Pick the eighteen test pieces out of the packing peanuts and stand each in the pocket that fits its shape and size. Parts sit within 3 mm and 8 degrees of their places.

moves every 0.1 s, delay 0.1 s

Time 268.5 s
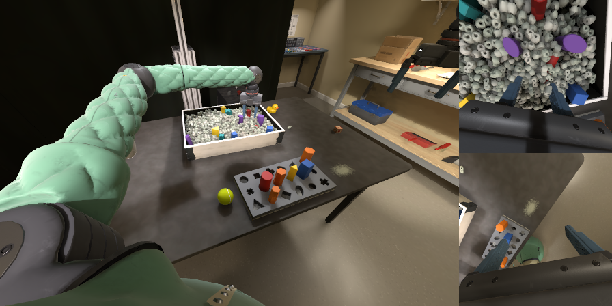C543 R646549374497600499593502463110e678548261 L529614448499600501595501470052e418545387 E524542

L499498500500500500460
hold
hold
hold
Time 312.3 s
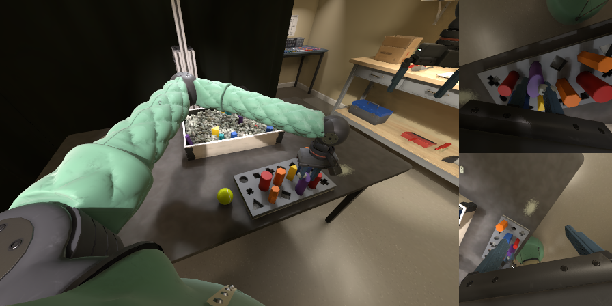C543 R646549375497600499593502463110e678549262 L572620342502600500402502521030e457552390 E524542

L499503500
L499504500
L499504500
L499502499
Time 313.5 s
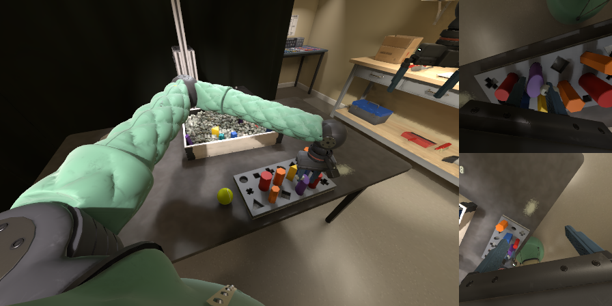C543 R646549375497600499593502463110e678549262 L572623342502600500402502521038e458555390 E524542

hold
hold
hold
hold
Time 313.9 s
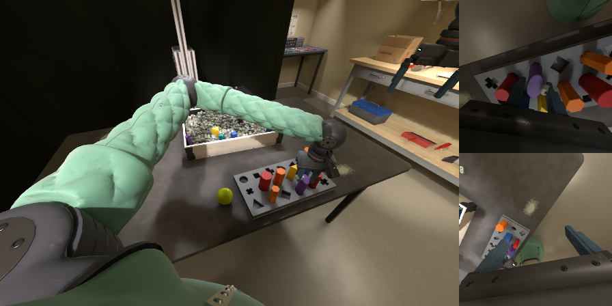C543 R646549375497600499593502463110e678549262 L572623342502600500402502521038e458555390 E524542

hold
hold
hold
hold
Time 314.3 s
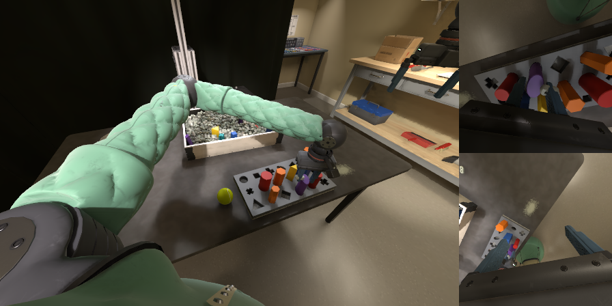C543 R646549375497600499593502463110e678549262 L572623342502600500402502521038e458555390 E524542

hold
hold
hold
hold
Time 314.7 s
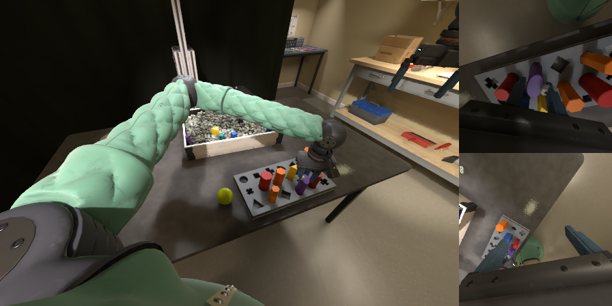C543 R646549375497600499593502463110e678549262 L572623342502600500402502521038e458555390 E524542

hold
hold
hold
hold
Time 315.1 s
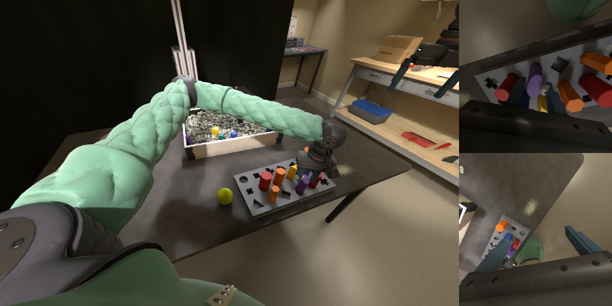C543 R646549375497600499593502463110e678549262 L572623342502600500402502521038e458555390 E524542

hold
L499491500
L498482501500500500505
L494471509
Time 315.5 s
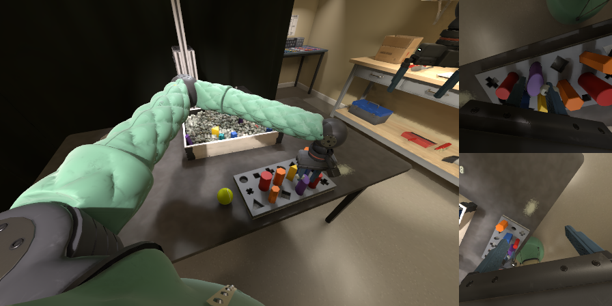C543 R646549375497600499593502463110e678549262 L572621342502600500402502521038e457554390 E524542

L490465519500499500497e483481501
L484472534500498500500e474485501
L479485544500496500500
L476494551500494500500
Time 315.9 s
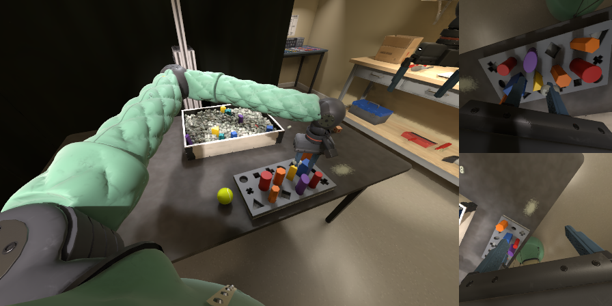C543 R646549375497600499593503463110e677548262 L568610353502600500402502519039e450547391 E524542

L475499549500493500500
L475500550500491500500
L475500549500490500500e472503498
L475500549501489500500
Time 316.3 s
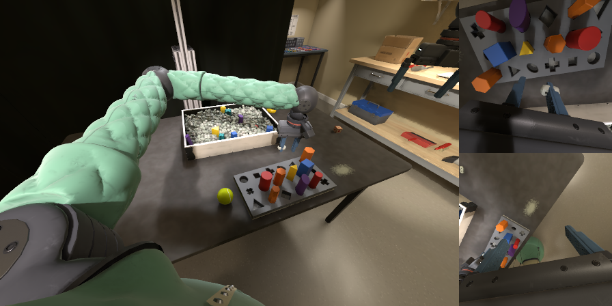C543 R646549375497600499593502463110e678548261 L558610374502600500400502507039e435548390 E524542

L476500548501489500500
L477501549500488500500
L478500549500489500500
L478500550500489500500e487503498
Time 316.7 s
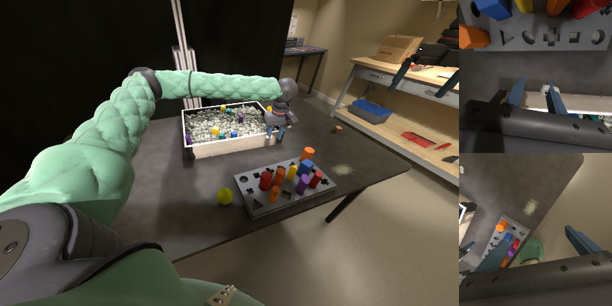C543 R646549375497600499593502463110e678548261 L549610394502600500400502491039e424548389 E524542

L478500549501489500500
L477501549501489500500
L476502548500489500500
L475501549500489500500e495504499
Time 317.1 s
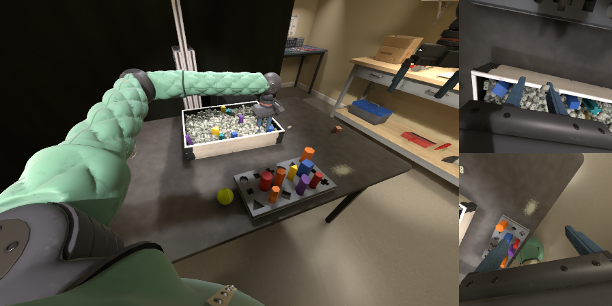C543 R646549375497600499593502463110e678549261 L540611415502600500403502475039e417549388 E524542

L475501549501489500500e499503500
L476501550501489500500e503503501
L478501551501490500500
L478501550501491500500
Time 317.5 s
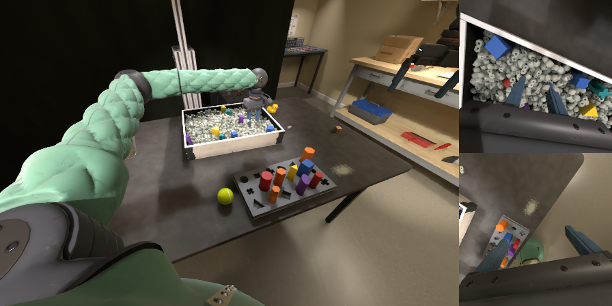C543 R646549375497600499593502463110e678549261 L530613436502600500408502460039e413550387 E524542

L478502548500493500500
L478501547500496500500
L481500545501498500500e518503504
L485499535501499500500
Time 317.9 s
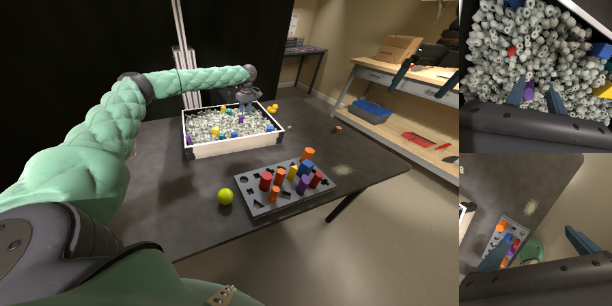C543 R646549374497600499593502463110e678548261 L521614457502600500412501453039e414551387 E524542

L490498523
L494497511
L498498503
hold
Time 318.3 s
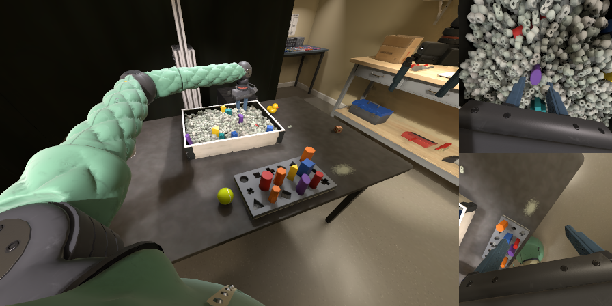C543 R646548374497600499593502463110e678548261 L517613465502600500412502452039e417550387 E524542

hold
hold
hold
L500498499
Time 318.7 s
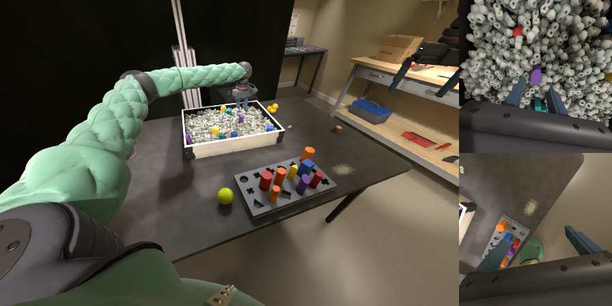C543 R646548374497600499593502463110e678548261 L518613466502600501412502452039e417550387 E524542

hold
hold
hold
hold
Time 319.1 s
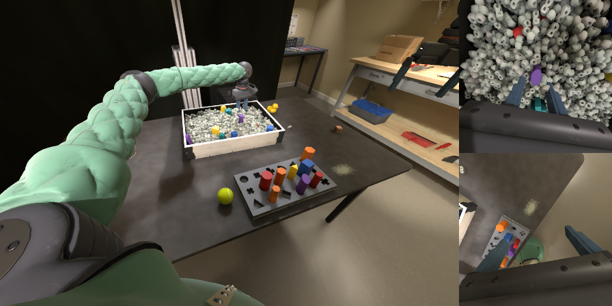C543 R646548374497600499593502463110e678548261 L518613466502600501412502452039e417550388 E524542

hold
hold
hold
hold
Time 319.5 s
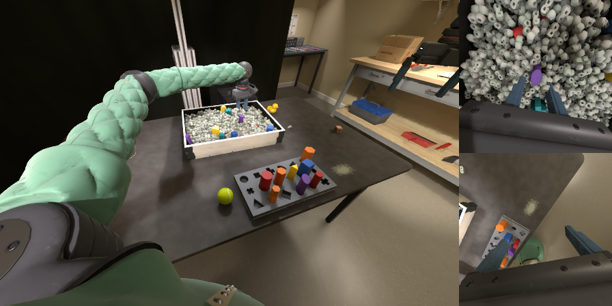C543 R646548374497600499593502463110e678548261 L518613466502600501412502452039e417550388 E524542

hold
hold
hold
hold
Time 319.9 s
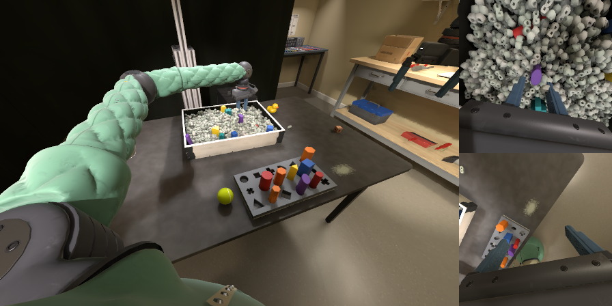C543 R646548374497600499593502463110e678548261 L518613466502600501412502452039e417550388 E524542

hold
hold
L499503499
L499509499
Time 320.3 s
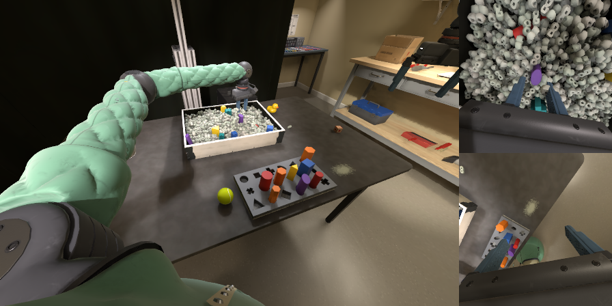C543 R646548374497600499593502463110e678548261 L518613466502600501412502452039e417550388 E524542

L498516499500501500500
L498520500
L498518500
L499512500
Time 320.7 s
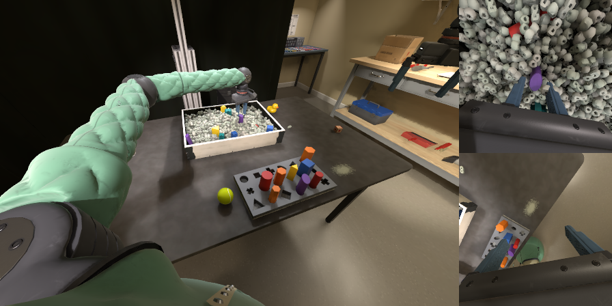C543 R646548374497600499593502463110e678548261 L517620466502600500412502453039e417554388 E524542

L499505499
hold
hold
L500498499500500500474
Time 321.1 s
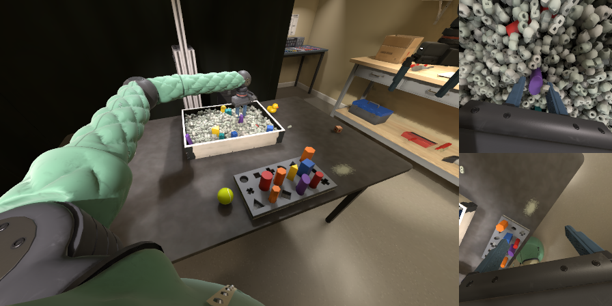C543 R646548374497600499593502463110e678548261 L517623466502600501412502453039e417555388 E524542

hold
hold
hold
hold
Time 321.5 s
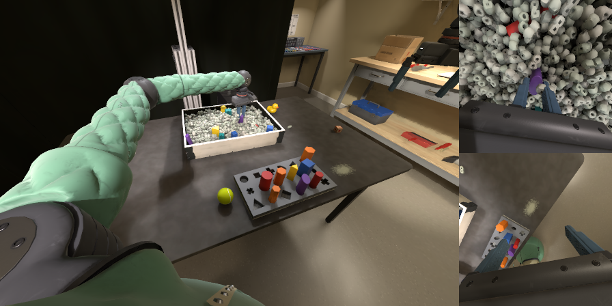C543 R646548374497600499593502463110e678548261 L517623466502600500412502453024e417555388 E524542

hold
hold
hold
hold
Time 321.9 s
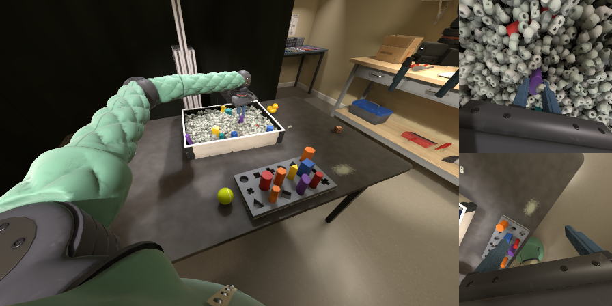C543 R646548374497600499593502463110e678548261 L517623466502600500412502453024e417555388 E524542

hold
hold
hold
hold
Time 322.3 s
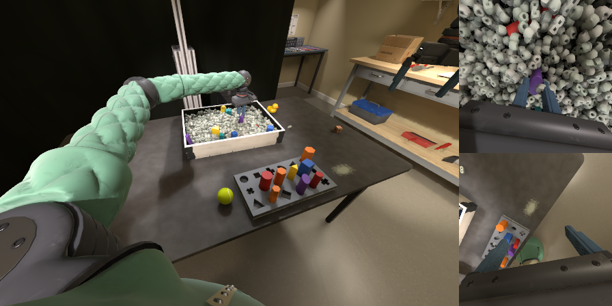C543 R646548374497600499593502463110e678548261 L517623466502600500412502453024e417555388 E524542

hold
hold
hold
hold
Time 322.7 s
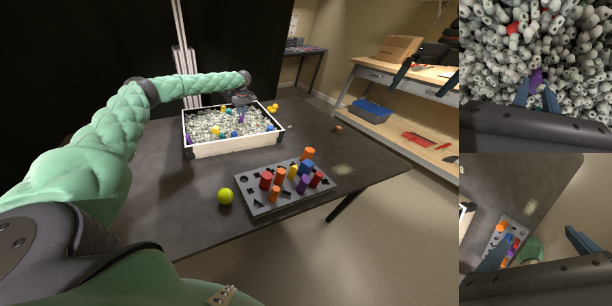C543 R646548374497600499593502463110e678548261 L517623466502600500412502453024e417555388 E524542

hold
hold
hold
hold
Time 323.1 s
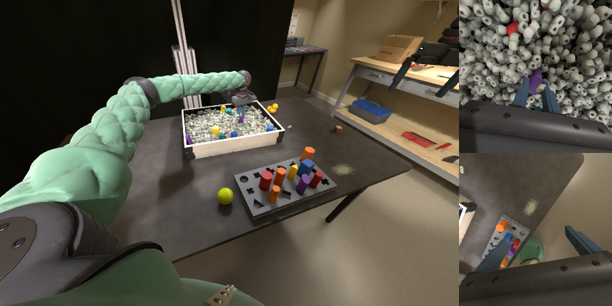C543 R646548374497600499593502463110e678548261 L517623466502600500412502453024e417555388 E524542

hold
hold
hold
hold
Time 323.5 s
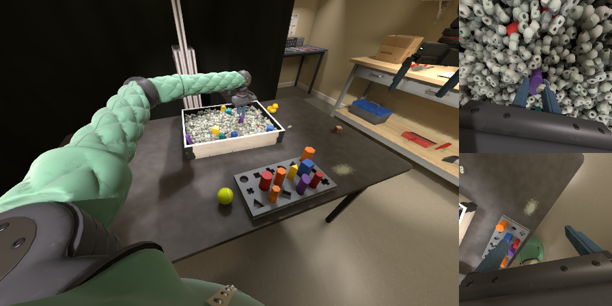C543 R646548374497600499593502463110e678548261 L517623466502600500412502453024e417555388 E524542

hold
L499490499
L499481499e509494502
L500470499e509488501
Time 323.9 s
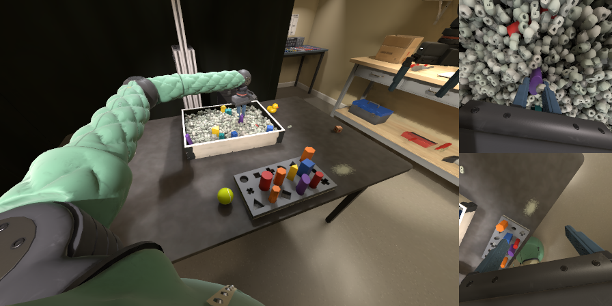C543 R646548374497600499593502463110e678548261 L517621466502600500412502453024e417555387 E524542

L500463498
L499458498
L500455498
L500450498e511482501
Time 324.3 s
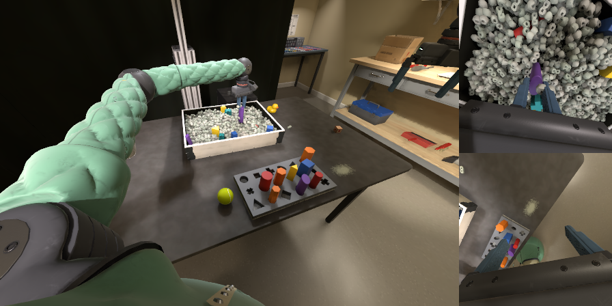C543 R646549374497600499593502463110e678548261 L517606466502600501412502453024e416549387 E524542

L502448493e510480500
L509454479500498500500e508483500
L517469464500495500500e508490501
L522486454500493500500e506496501
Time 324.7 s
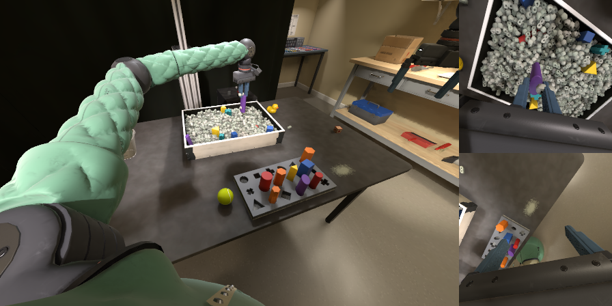C543 R646549374497600499593502463110e678549261 L520588460502600501413502451024e416541387 E524542

L523499451500491500500
L523506449499489500500
L522509449499489500500
L522510448499488500500e510506503
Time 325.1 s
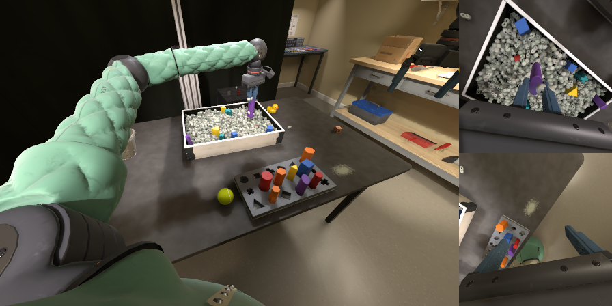C543 R646549375497600499593502463110e678549261 L529588440501600501421502439024e414539386 E524542

L522510448499488500500e511505503
L524509447499488500500e516504504
L526509447500488500500e517503504
L525509449500488499500
